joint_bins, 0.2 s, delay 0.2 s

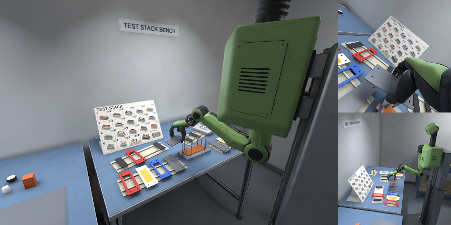R joints -10 4 126 -72 6, 435 -177 131, 13 -1 -99, 99 -6 13, 53, tips 16 12 124, 24 81 125, 6 80 125, -10 43 55. Torso joints 829. Base. Camera -30 465 559, 60 -73 -32, -77 -64 1

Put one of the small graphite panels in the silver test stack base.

128 128 128 128 128 101 128 128 128 128 128 128 128 128 128 128 128 128 128 130 128 112
